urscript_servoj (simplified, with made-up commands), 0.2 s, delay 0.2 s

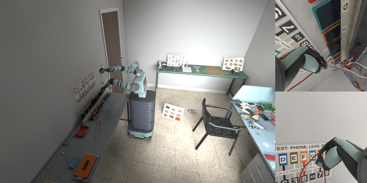R joints 116 13 -55 74 61 -112 155, 570 160 1310, 68 48 -56, 73 -56 40, 0, tips 14 32 90, 16 44 91, 5 38 54. L joints 109 21 -115 73 116 -141 110, 571 180 995, -22 93 -31, -97 -23 0, 1, tips 13 -31 104, 18 -45 105, 3 -45 105. Torso joints 235. Base. Camera -341 1748 2147, 19 -81 -55, -98 -22 -1
right: servoj([2.0262, 0.2333, -0.9635, 1.2987, 1.0568, -1.9580, 2.7120])
right: rq_move(255)
right: set_thumb([0.014, 0.032, 0.090])
right: set_index([0.016, 0.044, 0.091])
right: set_middle([0.005, 0.038, 0.054])
left: servoj([1.9051, 0.3668, -2.0106, 1.2673, 2.0322, -2.4574, 1.9275])
left: rq_move(251)
left: set_thumb([0.013, -0.031, 0.104])
left: set_index([0.018, -0.045, 0.105])
left: set_middle([0.003, -0.045, 0.105])
set_torso([0.235])
set_base([0.000, 0.000, 0.0000])

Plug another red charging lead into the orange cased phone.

right: servoj([2.0066, 0.2413, -0.9449, 1.2988, 1.0910, -1.8589, 2.5965])
right: rq_move(254)
right: set_thumb([0.015, 0.036, 0.088])
right: set_index([0.017, 0.040, 0.089])
left: servoj([1.8700, 0.3710, -1.9683, 1.2200, 1.9284, -2.4255, 1.8405])
left: rq_move(255)
left: set_thumb([0.015, -0.048, 0.097])
left: set_index([0.017, -0.033, 0.100])
left: set_middle([0.004, -0.040, 0.102])
set_base([0.000, 0.000, -0.0004])
